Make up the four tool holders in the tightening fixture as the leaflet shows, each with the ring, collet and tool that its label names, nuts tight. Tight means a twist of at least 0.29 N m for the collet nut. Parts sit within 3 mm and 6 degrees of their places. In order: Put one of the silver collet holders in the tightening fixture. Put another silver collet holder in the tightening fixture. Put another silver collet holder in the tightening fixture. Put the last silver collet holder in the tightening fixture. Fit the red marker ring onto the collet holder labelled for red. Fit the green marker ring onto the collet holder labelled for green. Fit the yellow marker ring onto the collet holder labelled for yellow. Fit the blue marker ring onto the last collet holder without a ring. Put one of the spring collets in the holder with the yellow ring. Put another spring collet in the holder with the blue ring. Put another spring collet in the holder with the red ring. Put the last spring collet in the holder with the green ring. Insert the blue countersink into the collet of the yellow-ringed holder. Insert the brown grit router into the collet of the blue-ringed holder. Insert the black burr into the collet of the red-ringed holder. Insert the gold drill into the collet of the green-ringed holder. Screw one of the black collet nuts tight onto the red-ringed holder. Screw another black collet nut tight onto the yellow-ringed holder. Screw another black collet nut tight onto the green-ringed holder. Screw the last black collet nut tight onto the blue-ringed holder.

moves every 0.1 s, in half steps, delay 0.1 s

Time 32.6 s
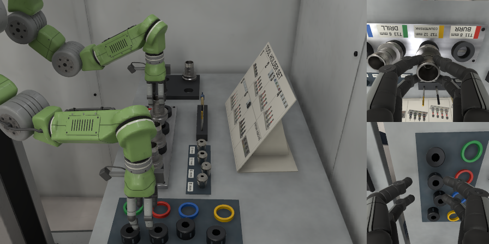C534 R473673414500600500504500600053t518466647i518534647m482534647r482466647e402620445 L474667537500600500506500600014t519515645i518485645m482485645r482516645e402631548

Lt499485493i501523489m501524488r501474487
L496492501i501523489m501524488r501474487
Li501523489m501524488r501474487e492454501
Li502523489m502524488r501474487
Li502523489m502524488r502474487
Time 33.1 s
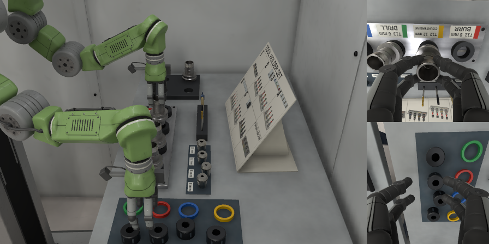C534 R473673414500600500504500600053t518466647i518534647m482534647r482466647e402620445 L474667538500600500506500600014t519515645i518485645m482485645r482516645e402631548

L498500500i502523489m502524488r502474487
L498510500i502523489m502524488r502474487
L498518500i502523489m502524488r502474487
L498522500i502523489m502524488r502474487e496508501
L498524500i502523489m502524488r502474487e494506501
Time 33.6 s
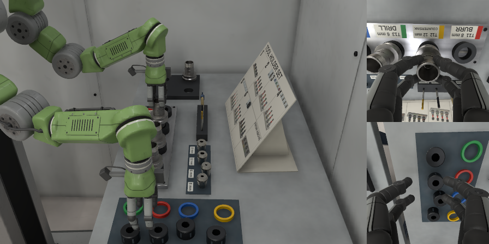C534 R473673414500600500504500600053t518466647i518534647m482534647r482466647e402620445 L474671538500600500506500600014t519515645i518485645m482485645r482516645e402634548

L496524501i502523489m502524488r502474487
L496514501i502523489m502524488r502474487
L498502498i502523488m502524488r502474487
Li502523488m502524488r502474487
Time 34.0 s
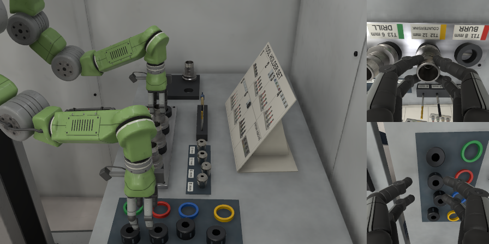C534 R473673414500600500504500600053t518466647i518534647m482534647r482466647e402620445 L474676538500600500506500600014t519515645i518485645m482485645r482516645e401635549

Li502523489m502524488r502474487
Li502523489m502524488r502474487
L498504500t499492497i501512495m501513495r501486494
Lt500499500i500501500m500501500r500499500
L496502501t500501500i500499500m500499500r500501500
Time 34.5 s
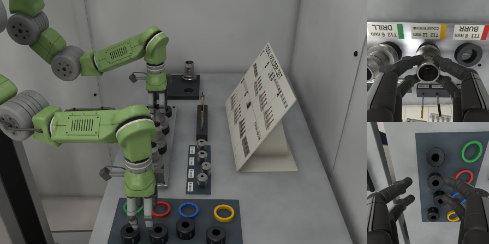C534 R473673414500600500504500600053t518466647i518534647m482534647r482466647e402621445 L474676538500600500506500600015t519516645i518485645m482485645r482517645e401635548

L496500501t500501500i500499500m500499500r500501500
L498500500500500502500t500502500i500498500m500498500r500501500
Lt500502500i500498500m500498500r500502500
L496488501t499509500i500490500m500490500r500508500
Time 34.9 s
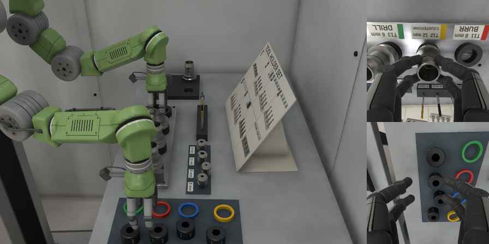C534 R473673414500600500504500600053t518466647i518534647m482534647r482466647e402621445 L474676537500600500506500600019t519518646i518483645m482483646r482519646e401635548

L496470501t499510500i500488500r500510500
L498458502t499506501i500493501m500494501r500506501
L501452506m500497501
L505458524i500500501
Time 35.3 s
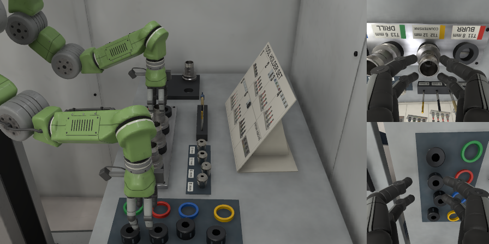C534 R473673414500600500504500600053t518466647i518534647m482534647r482466647e402621445 L474671537500600500506500600039t518528646i518473646m482474646r482527646e402633548

L511472551r500499500
L519488578
L527498599
L531504613
